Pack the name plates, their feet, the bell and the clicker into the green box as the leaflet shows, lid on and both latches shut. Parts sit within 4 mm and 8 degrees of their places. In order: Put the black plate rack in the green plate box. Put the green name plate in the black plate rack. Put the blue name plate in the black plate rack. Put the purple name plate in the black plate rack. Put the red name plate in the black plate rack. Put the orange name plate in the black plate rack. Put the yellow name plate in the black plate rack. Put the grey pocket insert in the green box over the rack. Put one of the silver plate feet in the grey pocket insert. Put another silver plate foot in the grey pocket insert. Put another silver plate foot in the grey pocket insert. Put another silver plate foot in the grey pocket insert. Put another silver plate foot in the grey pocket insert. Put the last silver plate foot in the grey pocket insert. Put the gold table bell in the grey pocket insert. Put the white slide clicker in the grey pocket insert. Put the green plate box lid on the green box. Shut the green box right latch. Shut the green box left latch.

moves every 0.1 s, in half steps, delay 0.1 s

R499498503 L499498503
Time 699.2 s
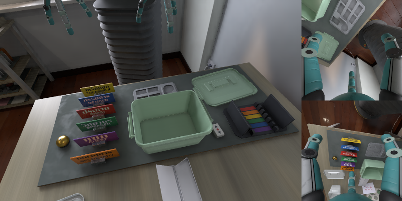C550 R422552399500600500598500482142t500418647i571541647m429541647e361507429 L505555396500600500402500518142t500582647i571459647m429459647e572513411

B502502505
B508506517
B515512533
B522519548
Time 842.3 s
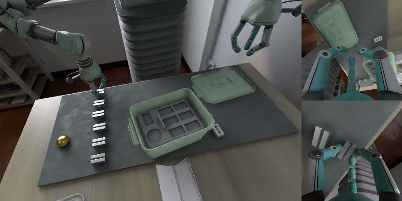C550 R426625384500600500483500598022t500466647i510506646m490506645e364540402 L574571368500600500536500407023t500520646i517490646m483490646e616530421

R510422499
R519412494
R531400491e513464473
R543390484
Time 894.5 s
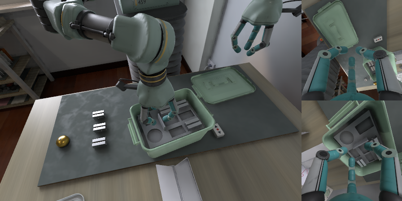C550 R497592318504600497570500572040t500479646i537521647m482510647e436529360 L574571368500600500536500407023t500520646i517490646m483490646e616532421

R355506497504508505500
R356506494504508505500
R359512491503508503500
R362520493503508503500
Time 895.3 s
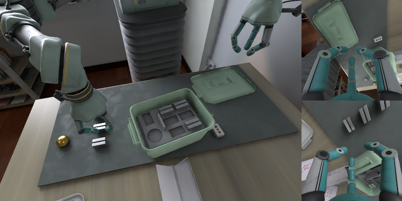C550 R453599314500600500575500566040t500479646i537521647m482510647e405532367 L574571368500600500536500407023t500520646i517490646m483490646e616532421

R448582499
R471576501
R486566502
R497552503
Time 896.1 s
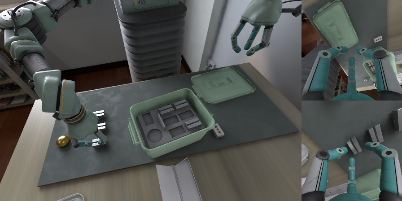C550 R442620314500600500575500566040t500479646i537521647m482510647e401543369 L574571368500600500536500407023t500520646i517490646m483490646e616532421

R501498504
hold
Rt500490500i490494500m491505500
R501502502t500482500i497498500m484509500
R503508501
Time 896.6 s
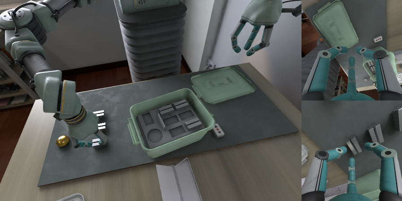C550 R442620314500600500575500566043t500475646i533519647m479512647e401543369 L574571368500600500536500407023t500520646i517490646m483490646e616532421

R502514499
R504516499
R502516499497500499500
R503516501
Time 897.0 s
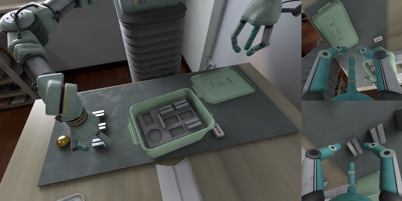C550 R442622313500600500575500566061t500461646i534519647m466519647e402544369 L574571368500600500536500407023t500520646i517490646m483490646e616532421

R501518502
R501520502
R501518502
R501516502
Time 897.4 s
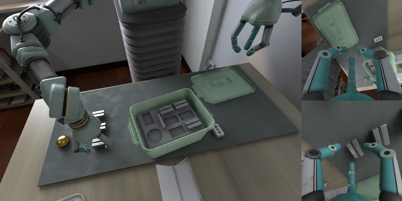C550 R442626313500600499575500566061t500461646i534519647m466520647e402546369 L574571368500600500536500407023t500520646i517490646m483490646e616532421

R501510502
hold
R501500502
hold
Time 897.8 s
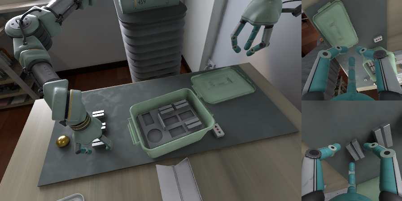C550 R443628313500600499575500566061t500461646i534519647m466520647e403548369 L574571368500600500536500407023t500520646i517490646m483490646e616532421

hold
hold
hold
R503498501
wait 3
Rt500509500i492496500m507496500
Rt500506503m504497502
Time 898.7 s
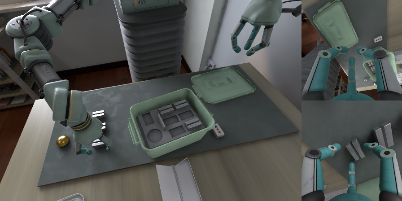C550 R443628313500600499575500566061t500461646i534519647m466520647e403548369 L574571368500600500536500407023t500520646i517490646m483490646e616532421

Rt500506502m504497502
Rt500508501i494497499m505497501
R501496502t500511499i497498500m507496500
Rt500511499m507496500
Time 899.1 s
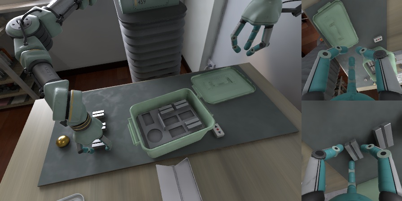C550 R443628313500600499575500566047t500469648i527515647m471516649e403548369 L574571368500600500536500407023t500520646i517490646m483490646e616532421

Rt500509499m507496499
Rt500512497i499499499m508496498
Rt500513496i497498498m509496498
Rt500513495i495497497m509496497
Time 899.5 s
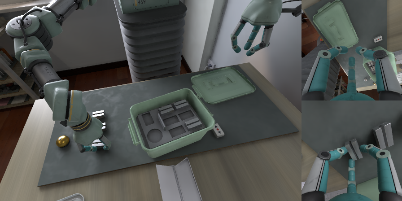C550 R443628313500600499575500566033t500481647i526515647m478512648e403548369 L574571368500600500536500407023t500520646i517490646m483490646e616532421

Rt500509496i493496497m509497497
Rt500503498i490493497m509497498
Rt500496500i491492497m508498499
hold
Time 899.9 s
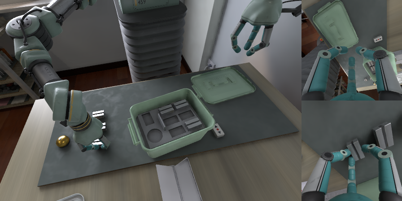C550 R443628313500600499575500566024t500489645i528518647m486508646e403548369 L574571368500600500536500407023t500520646i517490646m483490646e616532421

R499490503t500493502i495497499m498502500
R499480503t500492503i491498499m496505500
R501464502t500492504i490499499
R501446504i489499498m498506499
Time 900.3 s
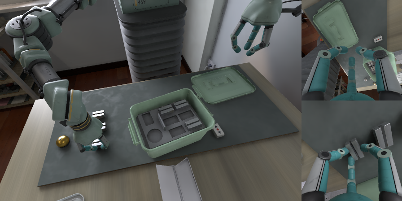C550 R443627313500600499575500566029t500481647i528515647m485508647e403548369 L574571368500600500536500407023t500520646i517490646m483490646e616532421

R505432503t500501501i489497497m501505499
R511420503t500508498i490495497m505504499
R521410502
R530398503
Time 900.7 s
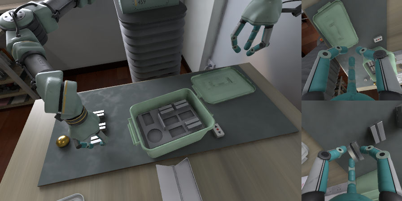C550 R443618313500600499575500566033t500478649i523518647m481511646e402543369 L574571368500600500536500407023t500520646i517490646m483490646e616532421

R543388503t500506495i502493498m504496500
R558384505i503492498m503495501
R581396504500496500500t500505496i502491498m503494501
R604420504499492498500t500506496i498490497m504495499
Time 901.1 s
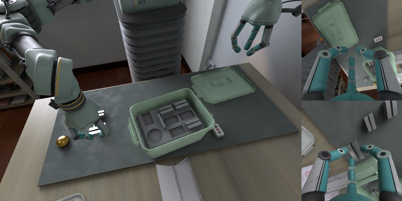C550 R449602313500600499575500566030t500482646i528516647m483509647e404534367 L574571368500600500536500407023t500520646i517490646m483490646e616532421

R625446505497486497500t500505498i493492497m503499499
R637466504497484497500t500504500i490495497m501502499
R644480504497482497500
R644486504497482497500
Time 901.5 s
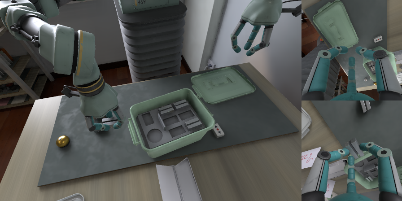C550 R467592314502600498571500570026t500484645i530512647m486506647e415528364 L574571368500600500536500407023t500520646i517490646m483490646e616532421

R644490504494484495500
R642490504494484495500
R638490506494484495500
R634488507494482495500
